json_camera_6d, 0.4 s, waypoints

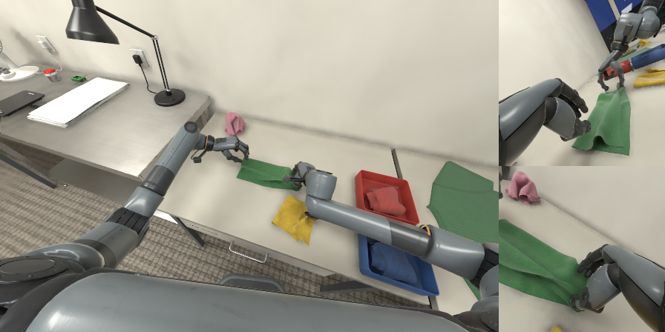R 190 56 697, -15 49 86, 30 -81 51, 44, tips 17 18 124, 26 77 125, 6 78 124, -13 40 66. L -30 -32 719, 56 56 60, -81 51 29, 14, tips 17 -32 123, 25 -63 124, 6 -63 124, -13 -40 66. Base. Head 6 52. Camera 1419, 0 -62 -79
{"right": {"position": [0.190, 0.056, 0.697], "rotation": [-0.944, -0.330, 0.029, 0.297, -0.805, 0.513], "gripper": 0.044, "thumb": [0.017, 0.018, 0.124], "index": [0.026, 0.077, 0.125], "middle": [0.006, 0.078, 0.124], "ring": [-0.013, 0.040, 0.066]}, "left": {"position": [-0.030, -0.032, 0.719], "rotation": [0.143, 0.652, -0.744, -0.814, 0.506, 0.287], "gripper": 0.014, "thumb": [0.017, -0.032, 0.123], "index": [0.025, -0.063, 0.124], "middle": [0.006, -0.063, 0.124], "ring": [-0.013, -0.040, 0.066]}, "base": [0.000, 0.000, 0.000], "head": [0.104, 0.908]}

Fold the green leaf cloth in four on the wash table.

{"right": {"position": [0.190, 0.054, 0.694], "rotation": [-0.929, -0.362, -0.081, 0.292, -0.848, 0.443], "gripper": 0.044, "thumb": [0.017, 0.017, 0.124], "index": [0.026, 0.077, 0.125], "middle": [0.006, 0.078, 0.124], "ring": [-0.013, 0.041, 0.067]}, "left": {"position": [0.031, -0.020, 0.697], "rotation": [0.333, 0.511, -0.792, -0.778, 0.624, 0.076], "gripper": 0.006, "thumb": [0.017, -0.035, 0.123], "index": [0.025, -0.059, 0.124], "middle": [0.006, -0.058, 0.124], "ring": [-0.013, -0.040, 0.067]}, "base": [0.000, 0.000, 0.000], "head": [0.102, 0.907]}
